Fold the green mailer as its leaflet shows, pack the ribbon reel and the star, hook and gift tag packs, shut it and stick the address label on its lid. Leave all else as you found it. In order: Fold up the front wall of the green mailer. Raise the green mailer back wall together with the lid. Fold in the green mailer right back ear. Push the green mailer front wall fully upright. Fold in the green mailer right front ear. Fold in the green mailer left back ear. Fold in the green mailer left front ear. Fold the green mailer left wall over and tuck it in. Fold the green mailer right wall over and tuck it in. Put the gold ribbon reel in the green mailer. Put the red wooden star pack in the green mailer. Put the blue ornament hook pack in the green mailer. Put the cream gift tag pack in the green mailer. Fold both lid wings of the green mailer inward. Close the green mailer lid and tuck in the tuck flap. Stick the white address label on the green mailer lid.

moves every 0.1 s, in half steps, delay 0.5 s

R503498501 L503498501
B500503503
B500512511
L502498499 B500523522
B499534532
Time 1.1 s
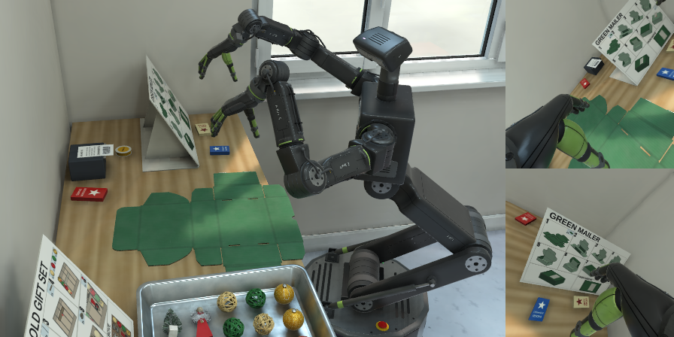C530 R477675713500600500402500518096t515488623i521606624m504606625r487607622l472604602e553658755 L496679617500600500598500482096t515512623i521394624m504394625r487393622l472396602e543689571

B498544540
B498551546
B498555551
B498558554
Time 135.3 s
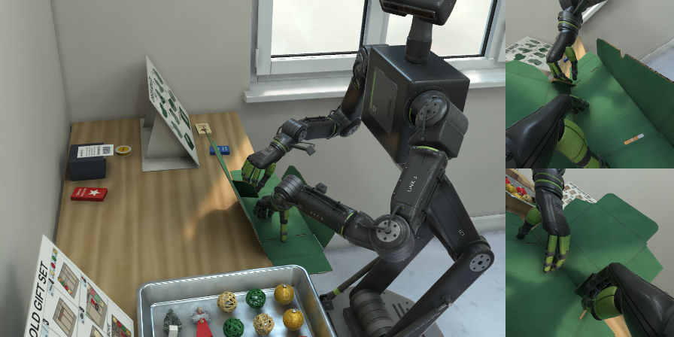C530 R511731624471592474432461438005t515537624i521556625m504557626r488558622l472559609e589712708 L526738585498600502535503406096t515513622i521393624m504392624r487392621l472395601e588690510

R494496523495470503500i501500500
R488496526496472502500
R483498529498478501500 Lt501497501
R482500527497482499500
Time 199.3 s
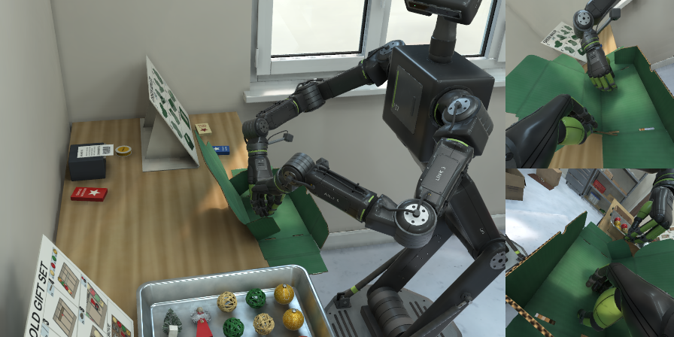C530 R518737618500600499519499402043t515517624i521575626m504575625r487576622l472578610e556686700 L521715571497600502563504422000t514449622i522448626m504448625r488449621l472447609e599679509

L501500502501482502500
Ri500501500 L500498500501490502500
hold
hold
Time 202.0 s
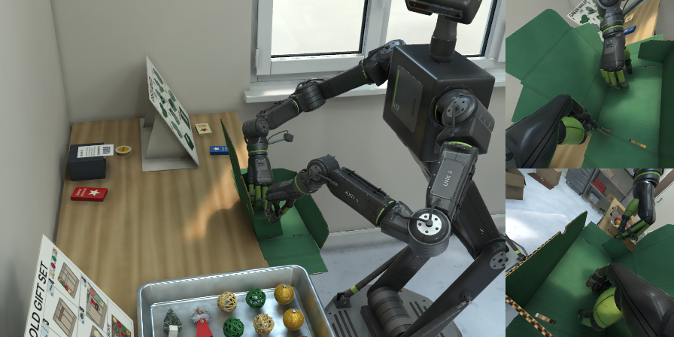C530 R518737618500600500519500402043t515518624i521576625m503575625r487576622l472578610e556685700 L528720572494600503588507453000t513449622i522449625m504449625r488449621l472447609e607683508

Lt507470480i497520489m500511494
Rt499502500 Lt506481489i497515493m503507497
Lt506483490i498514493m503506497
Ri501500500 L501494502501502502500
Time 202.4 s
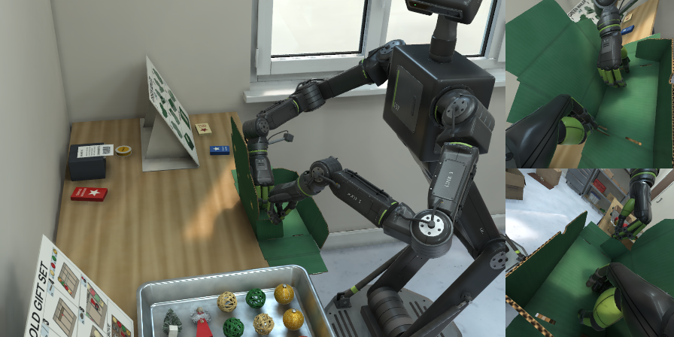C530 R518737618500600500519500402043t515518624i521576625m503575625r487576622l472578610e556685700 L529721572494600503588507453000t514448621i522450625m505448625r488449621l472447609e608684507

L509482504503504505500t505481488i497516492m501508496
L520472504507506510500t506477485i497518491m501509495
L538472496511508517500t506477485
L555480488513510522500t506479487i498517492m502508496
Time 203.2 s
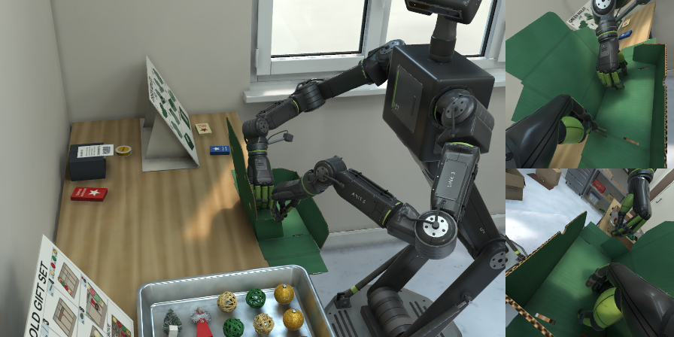C530 R518737618500600499519499402043t515518624i521576626m503575625r487576622l472578610e556685700 L532718573490599506587511451000t513443619i521451625m503450625r488449621l472447609e611683505

L564504490512506514500i497516492
L555506497509504509500
Rt499503500i500500499 L548508503509504509500t505480487
L545516504507504510500i497516491
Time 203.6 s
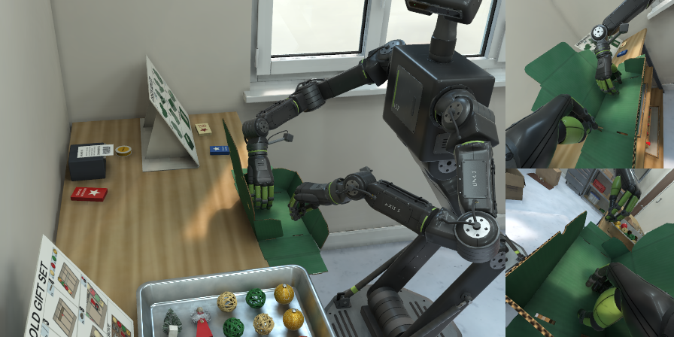C530 R518737618500600499519499402043t515518624i521576626m503575625r487576622l472578610e556685700 L545716569474595518579531447000t514443619i522451625m503449625r488449621l472447609e631676496

L543522505507502510500
L540524504507502510500t506479486i497517491m501509495
Rt500502500 L530540510506500508500t506476483i497518491
Ri500499501m501501501 L515556521505496506500
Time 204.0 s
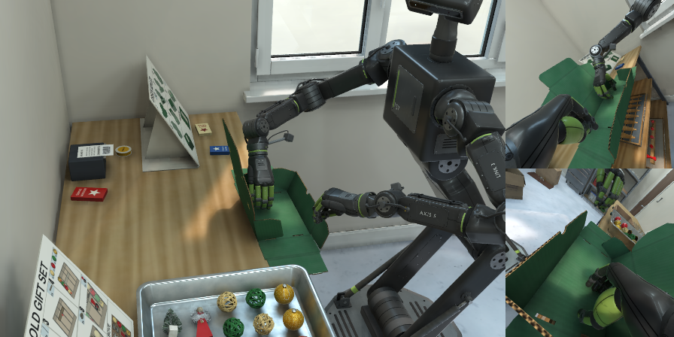C530 R518737618499600500519500402043t515518625i521576626m503575625r487576622l472578610e556685700 L557716566464589526572545447000t514443619i522452624m503450625r488449621l473447609e648664492

L505556527504494504500t506480487i497516492m503508496
Rt500502500 L499542525t506482489i498515493m503507496
L497524517t506481488i498516492
Rt501502499 Lt506478485i497518491m501509495
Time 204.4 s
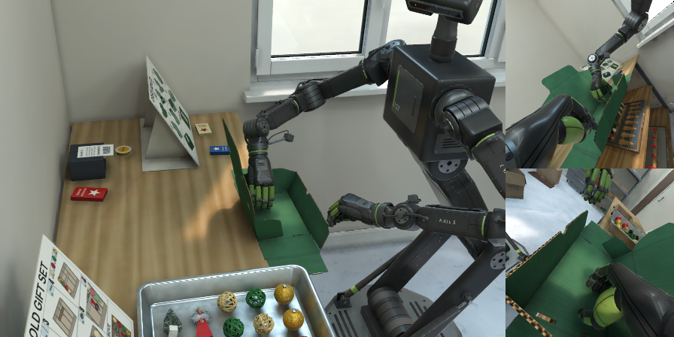C530 R518737618499600501519501402042t514519625i521576625m503575625r487576622l472578610e556685700 L568719567457584533566555448000t514443619i522452624m503450625r488449621l473447609e659666494

hold
Ri499501500m500502500 Li497519490
Li497518490
hold
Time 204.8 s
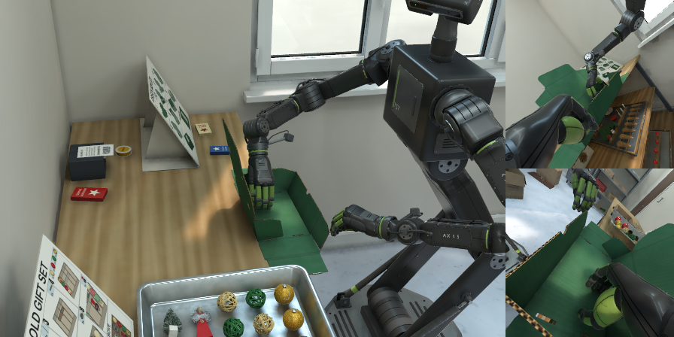C530 R518737618499600500519500402042t514518625i521575625m504575625r487576622l472578610e556685700 L570730571452581534565559452000t514442619i522452624m504450625r488449621l472447609e665679502

Lt506477483i497518490
Rt502502501 L497500499t506475482i497519490m501510494
Ri500501501
Lm500510494
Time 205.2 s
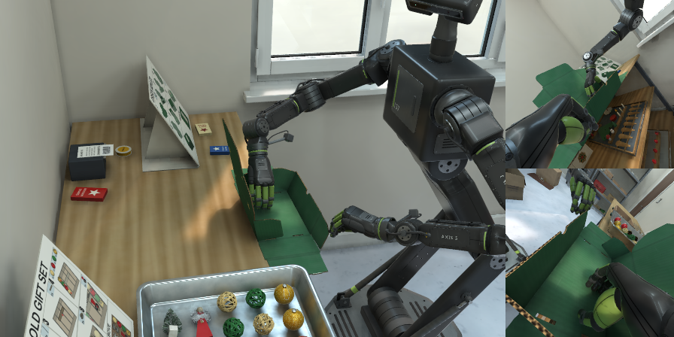C530 R518738618500600499519499402042t514518624i521575625m504575625r487576622l472578610e556685700 L570731572453581534565558452000t514442619i522452624m504450625r488449621l472447609e665680503

hold
Rm500499500
Ri500502500 L496500500
R504524504t502502500 L490502498
L482506496500502500500
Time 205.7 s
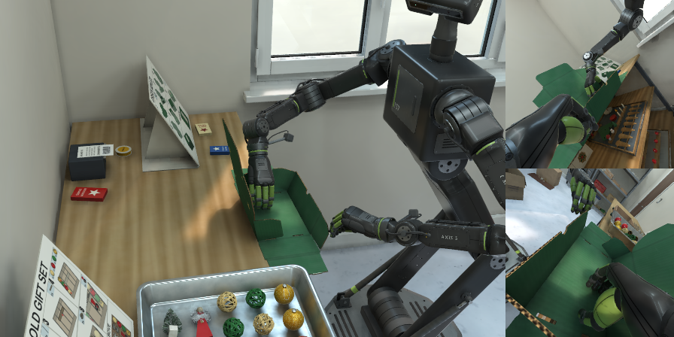C530 R518737618500600499519500402043t514518624i521575625m504576625r487576622l472578610e556685700 L570731572453581534565558452000t516442619i522453624m506450624r488449621l473447609e664680502

Rt503502500 L472506494500506500500
L467506492500508500500
L464502491500510500500
Rt503502501i500502501 L465498493499514498500
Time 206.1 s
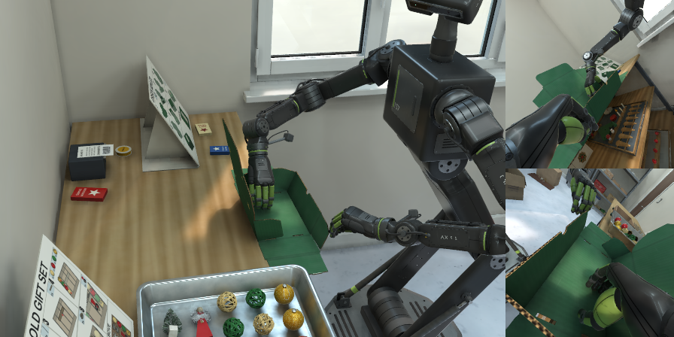C530 R518737618500600499519500402043t514518624i521575625m504576625r487576622l472578610e556685700 L569732572453581534565558452000t514442618i522452624m505450624r488449621l473447609e664680502

Rm499500500 L463494494498516496500
Ri500503501 L464490496496518496500e433468478
L466488499496518496500
L467488501496520496500
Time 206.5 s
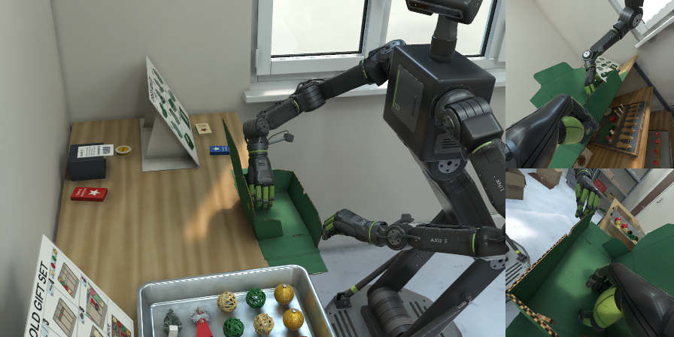C530 R518737618499600500519500402043t514518624i521575625m504576625r487576622l472578610e556685700 L564733570454581537563559449000t514441618i522452624m505450624r488449621l473447609e657679500

Rm501500500 L470490502496522497500
Rt503502500i500504500 L472492503497520499500
L475494508497520499500
L476494510496522497500
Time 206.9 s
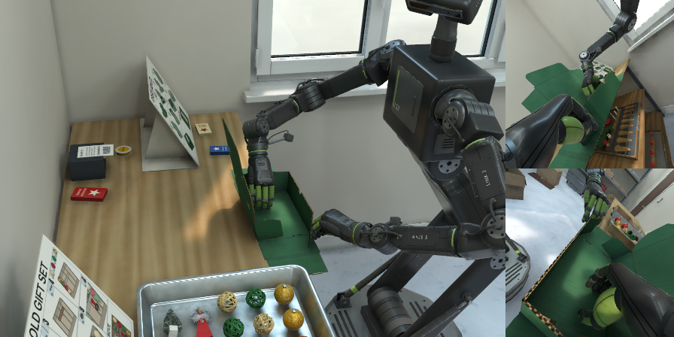C530 R518737618499600500519500402042t515518625i521575626m503576625r487576622l472578610e556685700 L557732569461583540557556440000t514441618i522452624m505450624r488450621l473447609e643673494

R504522504 L477496512496522497500
Rt503502500 L478496513496520497500
L481498516496520497500
Rm499500500 L485498514496520497500
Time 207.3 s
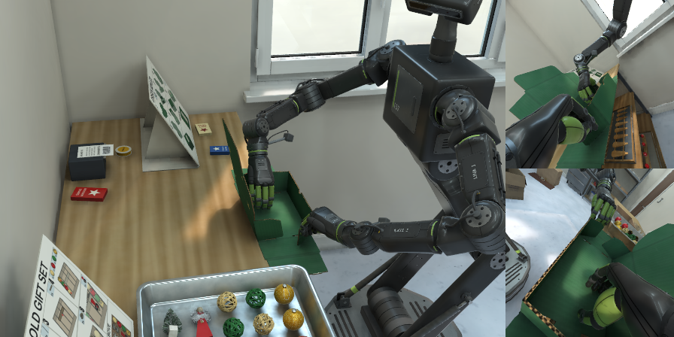C530 R518737618499600500519500402042t515518625i521575625m504576625r487576622l472578610e556685700 L551730569468584544549554431000t514441618i522452624m505450624r488450621l473447609e630668493

L488498515495522498500
L488496515495522498500
Rt503501500 L487496518495520498500
L488496520495520498500
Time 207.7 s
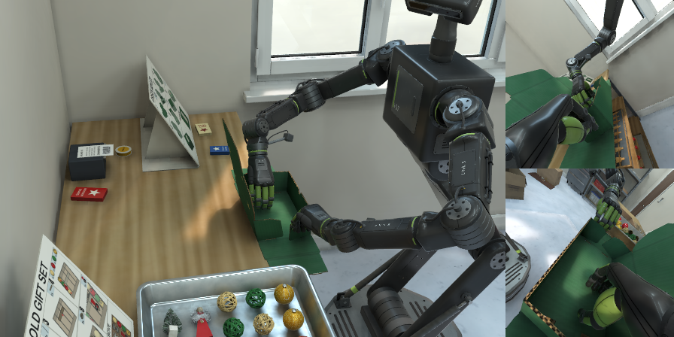C530 R518737618499600500519500402042t515518625i521575625m504576625r487576622l472578610e556685700 L547730572477586546538551423000t514441618i522452624m505451624r488449621l473447609e620666494

L488496521492520497500e453486517
Ri499504501 L488496521492518497500
L494496519493514499500
L497496513496508500500
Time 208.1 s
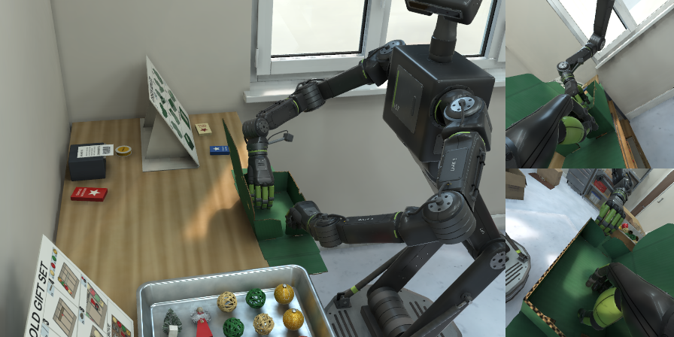C530 R518737618500600500519500402042t515518624i521576625m504576625r487576622l472578610e556685700 L544730575486588546526548416000t514441618i522452624m505451624r488449621l473447609e611664496

L499496507498504501500
Lt505480487i497517492m500508496
Lt505481487i497516492
Ri499504500
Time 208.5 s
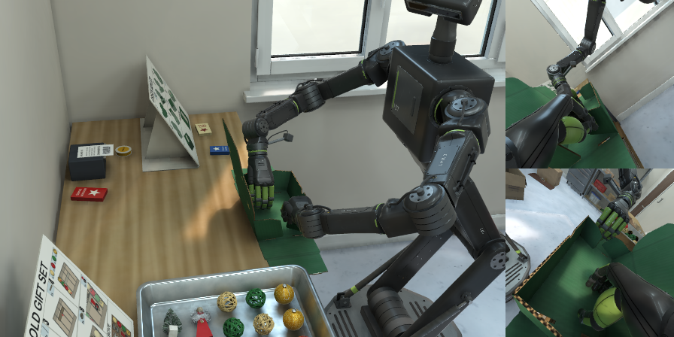C530 R518737618500600500519500402042t515518624i521575625m504575625r487576622l472578610e556686700 L542729579493590543514544411000t514441618i522452624m505451624r488449621l473447609e601662500

Lt506479488m501507496r500504500l500504500
Lt505484492i497513494m501505497
Rm501500500 L501500502t504489495i498510495m502504498
L502500504t504494497i498507496m502503498
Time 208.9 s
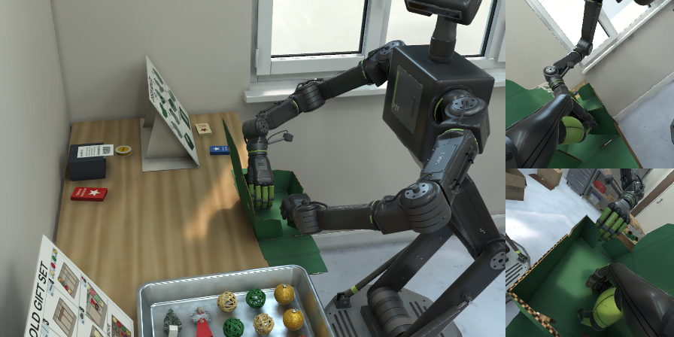C530 R518737618500600499520499402042t515518624i521575625m503576625r487576622l472578610e556686700 L542729580494590542511543410000t514442618i522452624m504451624r488449621l473447609e599662501

Ri499503501 Lt502499500i497505498m501501500
Lt501504502i496501500m500501500
Lt501507503i498501500m500499500
Rt502501501 Li498503499
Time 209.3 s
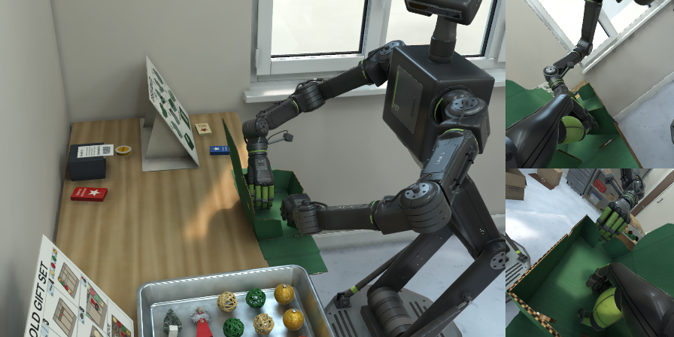C530 R518738618500600500519500402043t515518624i521576625m504576625r487576622l472578610e556686700 L542729580494590542511543410000t514441619i523452625m503451624r487452621l472450610e599662501

Lt501509503i499501499r500496500l500496500
Lt502507503i499503499
L499500507497502499500t502505502i499504499m500501500
L498500510495504498500t502502501i498505498l500499500
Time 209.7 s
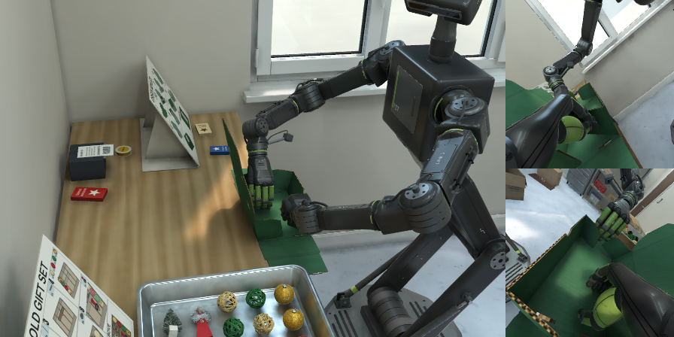C530 R518737618500600500519500402043t515518624i521576625m504576625r487576622l472578610e556686700 L542729580494590542511543410000t514442620i522450625m504450625r488453621l472451609e599662501

L497498513493506499500t502503501i498504498
Rt502500500i500503500 L498498514496506500500t502504502
L501498515496504500500t502502501i499504498
L504498512497502499500t503499500i499505498m501501499
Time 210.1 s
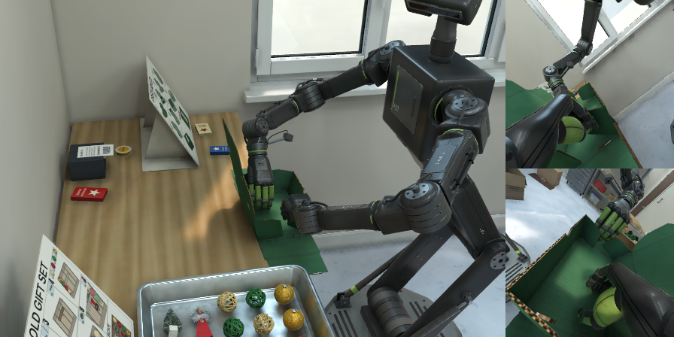C530 R518737618500600500519500402042t515518625i521576626m504576625r487576622l472578610e556686700 L542729580495591542511542410000t514443620i522451625m504450624r488450621l473447609e599662501

L503496510497502499500i499506498
L502496508t503497499m501502499
Li499507497
Lt503498499
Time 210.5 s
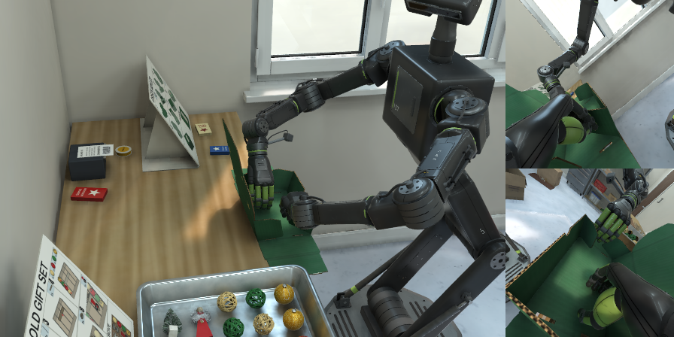C530 R518737618500600500519500402042t515518625i521576625m504576625r487576622l472578610e556686700 L542729583497592539508539408000t513444619i521452625m503451624r488449621l473447609e596660503

Li498506497
Lt503496498i498507497
Lt503493496i498508496m501503498
Lt503492496i498509496
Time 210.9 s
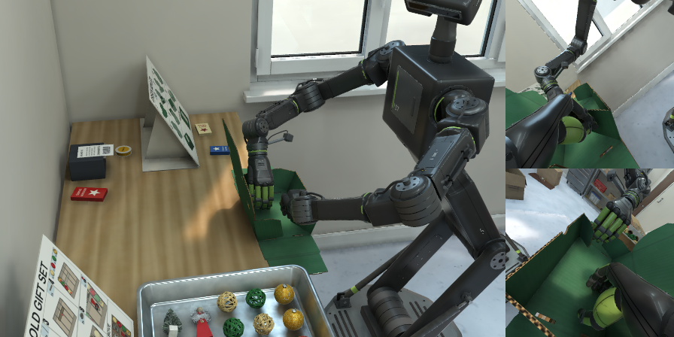C530 R518737618500600500519500402043t515518624i521576625m504576625r487576622l472578610e556686700 L542729584498593537507537407000t514443619i522451625m504451624r488449621l473447609e594659503

Rt501500500 Lt504491495i498510496m501504498
Lt504488493i498512495m501505497
Lt504487493
Lt504488494i499512494
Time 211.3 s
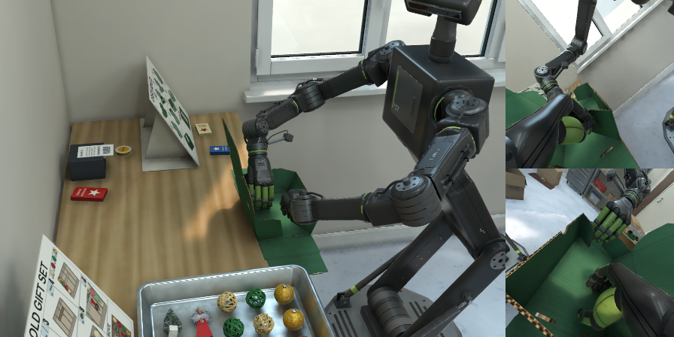C530 R518737618500600500519500402043t515518624i521576625m504576625r487576622l472578610e556686700 L542729584498593537507537407000t514443619i522452624m504451624r488449621l473447609e594659503

Rm499500500 Lt505487493i500513494
Ri500502501 Lt505486492i500514493
Lt505485491i498514493m501506497
Lt505483490i498515493
Lt505482488i498515492m501507496
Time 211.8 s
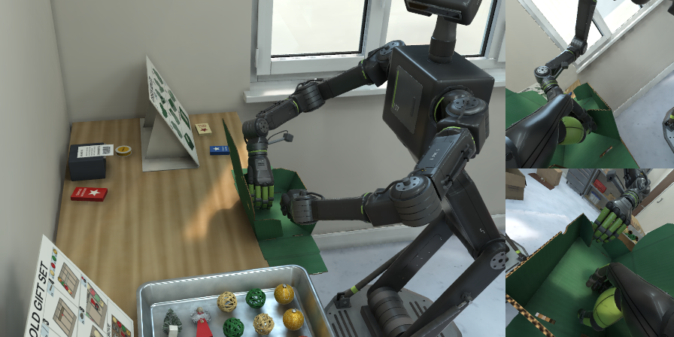C530 R518738618500600500519500402043t515518624i521576625m504575625r487576622l472578610e556686700 L542729584498593537507537407000t513443619i520451625m504450624r488449621l473447609e594659503

Lt504488493i497510495m501505497
Lt503494498i497507497m501503499r500504500l500504500
Lt502499501i498504499m500501500
Lt502504503i500502500m501500500
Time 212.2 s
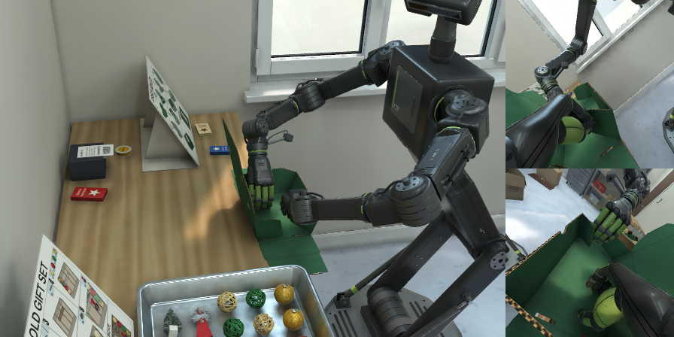C530 R518737618500600499519499402043t515518624i521575625m504575625r487576622l472578610e556686700 L542729584498593537507537407000t514442619i522453624m504450624r488449621l473447609e594659503

Ri500503500 Lt502508503i500502500r500497500l500497500
Rt500501500 Lt502509503i500502499m501499500
Lt502508503l500497500
Rt500501501 Lt502504502i499504498m500500499
Rm501500500 Lt502500500i498506498m500501499
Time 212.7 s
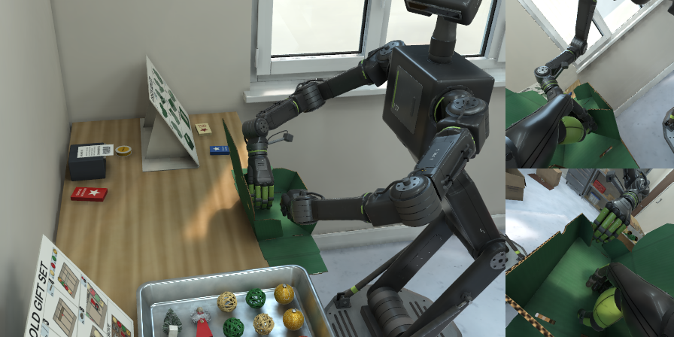C530 R518737618500600499519499402043t515518624i521575626m503575625r487576622l472578610e556686700 L542729584498593537507537407000t513442619i521451625m504450625r487452621l472450610e594659503

Lt502498499i498506497m500502499
Rt500501501 Li498507497m501502499
L501500502
Ri500502501 Lt503495498i499508497m501502499
